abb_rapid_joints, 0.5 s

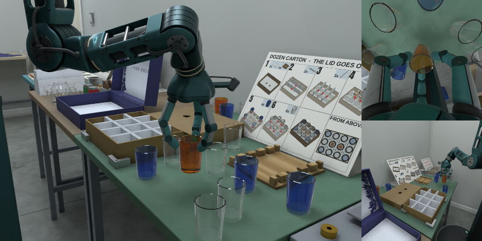R joints 64 -5 110 41 -101 101, 263 -213 119, 0 0 -100, -91 -42 0, 47, tips 0 -32 152, 28 16 152, -28 16 152. Torso joints 823. Base. Camera -238 -671 363, 69 67 -28, 70 -72 0
MoveAbsJ [63.9,-4.5,109.9,40.9,-100.7,101.2], vmax, fine, tool0;
g_MoveTo 47.3;
Set_thumb [0.0,-31.7,152.0];
Set_index [27.5,15.9,151.7];
Set_middle [-28.1,16.2,151.8];
Set_torso [822.6];
Set_base [0.0,0.0,0.0];

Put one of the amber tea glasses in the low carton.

MoveAbsJ [53.2,-8.9,123.7,41.2,-104.6,111.3], vmax, fine, tool0;
g_MoveTo 32.8;
Set_thumb [0.0,-24.3,149.8];
Set_index [17.6,10.5,148.1];
Set_middle [-19.1,10.8,148.6];
